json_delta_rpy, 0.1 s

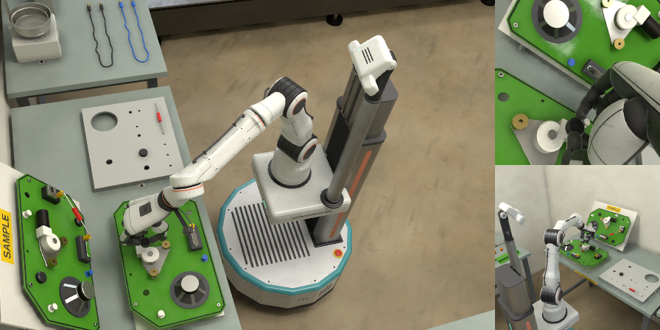R 656 297 102, 0 -1 -100, 100 -3 0, 13, tips 24 42 155, 25 87 157, 9 64 89, -14 60 80, -31 59 72. Base. Camera 689 1105 1601, -23 -55 -80, -96 26 9

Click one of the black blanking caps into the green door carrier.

{"arm": {"position": {"x": 3.6, "y": 24.2, "z": -0.3}, "grip": 0.00}}
